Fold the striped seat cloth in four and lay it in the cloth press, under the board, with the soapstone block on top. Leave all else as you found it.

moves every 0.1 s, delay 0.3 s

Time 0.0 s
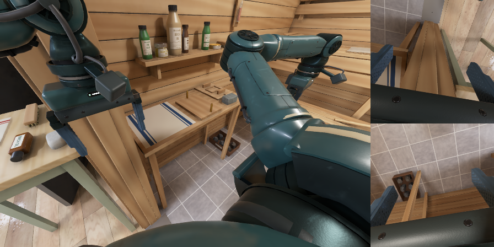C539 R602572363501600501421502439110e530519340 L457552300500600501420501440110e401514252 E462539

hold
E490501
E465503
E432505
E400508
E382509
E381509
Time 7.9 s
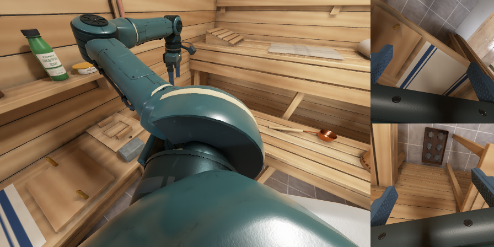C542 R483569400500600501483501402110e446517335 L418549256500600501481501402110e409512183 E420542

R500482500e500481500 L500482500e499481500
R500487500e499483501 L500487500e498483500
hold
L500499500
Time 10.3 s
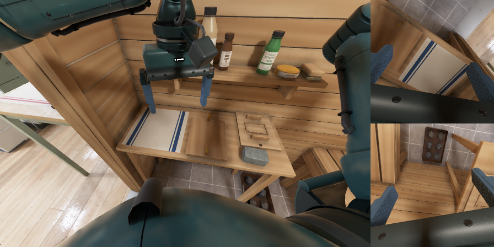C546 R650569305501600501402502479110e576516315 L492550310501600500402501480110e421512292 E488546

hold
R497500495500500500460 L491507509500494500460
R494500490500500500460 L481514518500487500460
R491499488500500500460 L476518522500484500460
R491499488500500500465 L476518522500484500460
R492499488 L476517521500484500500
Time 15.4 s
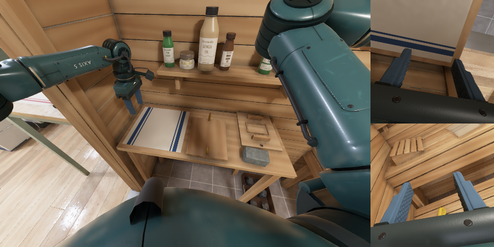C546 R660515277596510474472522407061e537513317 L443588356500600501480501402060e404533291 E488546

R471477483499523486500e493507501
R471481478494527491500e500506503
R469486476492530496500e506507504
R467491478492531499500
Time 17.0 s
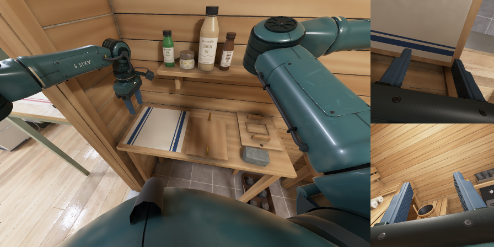C546 R606503264491484402401514507061e538522320 L443587356500600501480501402060e404532291 E488546

R481512512508513506500
R484510511507511505500e504504502
R487509510506509505500
R490508509505508504500
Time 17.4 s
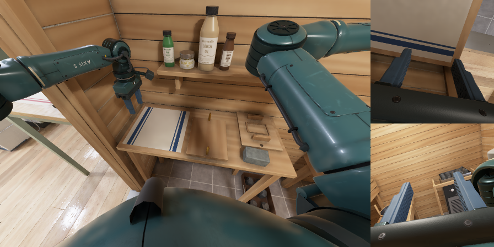C546 R596509269468493405405500532061e540524321 L443587356500600501480501402060e404532291 E488546

R492506507504506503500e503502500
R495503504503504501500
R498501502
hold
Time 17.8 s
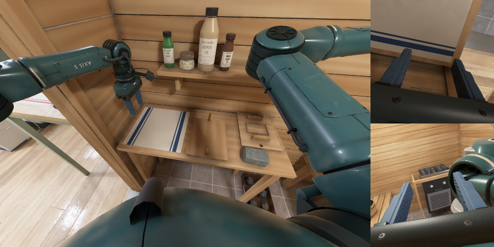C546 R591514273457498410410491543061e541526322 L443588356500600501480501402060e404533291 E488546

hold
R499498498493501496500
R498495496487501492500
R498494496484501490500
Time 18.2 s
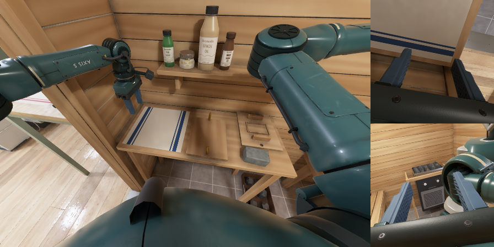C546 R590514274455500411411490545061e541525322 L443587356500600501480501402060e404532291 E488546

R498494497484501490500
R499494497483501490500
R500495497483501490500
R499495497483501490500
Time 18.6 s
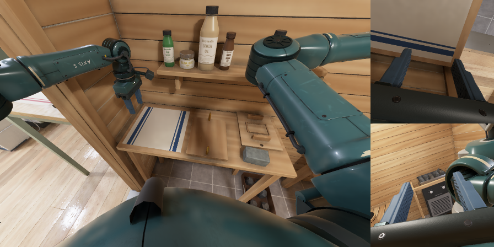C546 R589512273453489413412508547061e542533323 L443587356500600501480501402060e404532291 E488546

R498495498483500490500
R498495498483500491500
R499495498484500491500
R498494498483500491500
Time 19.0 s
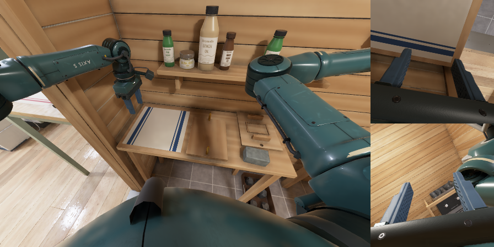C546 R589510272449475418416532543061e545542323 L443587356500600501480501402060e404532291 E488546

R496494498483500491500
R495494498483500491500
R494494498483500491500
R494494498483500491500
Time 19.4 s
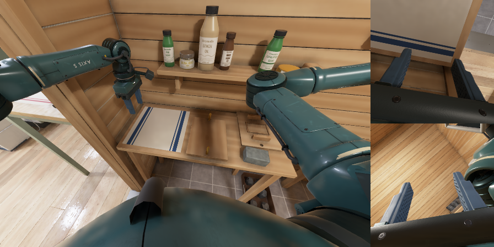C546 R588507271445463425421553532061e549551323 L443587356500600501480501402060e404532291 E488546

R494494498483500491500
R494494499483500491500
R493494499483500491500
R492494499483500491500
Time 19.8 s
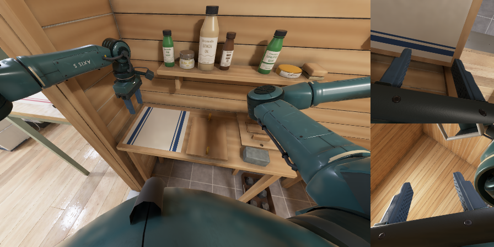C546 R585505270439453436430569517061e553560321 L443587356500600501480501402060e404532291 E488546

R491494499483500491500
R490494499483501491500
R489494500483502491500
R487495500484502491500
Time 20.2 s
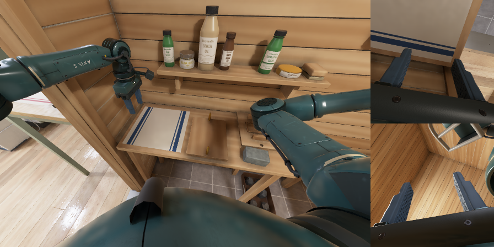C546 R582502269432448448440580498061e559568318 L443587356500600501480501402060e404532291 E488546

R486495500484502491500
R485495500484502490500
R483496501484502490500
R481497502484503489500
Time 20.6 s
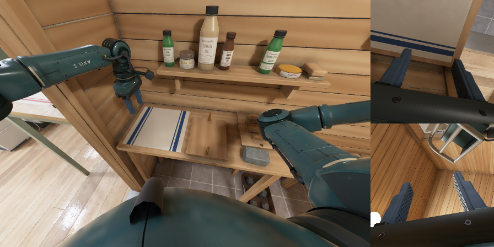C546 R577500269424446463451584479061e566575314 L443587356500600501480501402060e404532291 E488546

R479498502485503489500
R478498502485504489500
R478498503485504488500
R478500504486504487500
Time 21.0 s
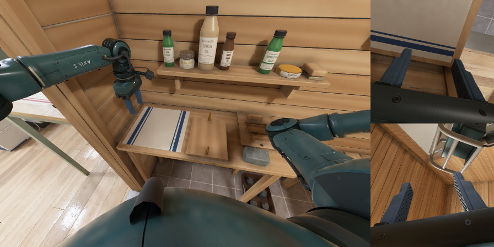C546 R570498270415452478463584460061e574579309 L443587356500600501480501402060e404532291 E488546

R477502505487504487500
R476503506487505487500
R476504507488505486500
R476505507488505486500
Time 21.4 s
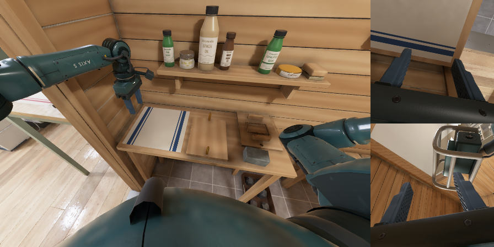C546 R559498271406467494476579443061e584579304 L443587356500600501480501402060e404532291 E488546

R475507508489504485500
R475508508489504485500
R476508508490504485500
R476509508490504484500
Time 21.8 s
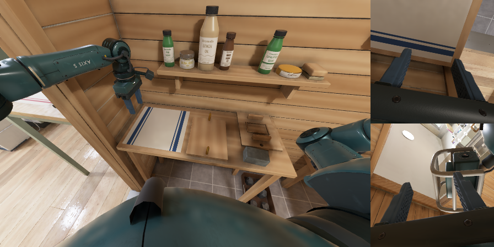C546 R550500274401485504486572432061e595576299 L443587356500600501480501402060e404532291 E488546

R476510509490503484500
R476511511490503484500
R476512512490502484500
R477513512491502484500
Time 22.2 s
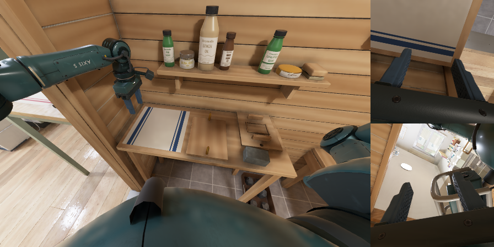C546 R538504278401512510500562421061e605568294 L443587356500600501480501402060e404532291 E488546

R479513511491502484500e526461476
R480513511491502485500e522459477
R481514511492501487500e509465492
R481514512492501487500e493474517
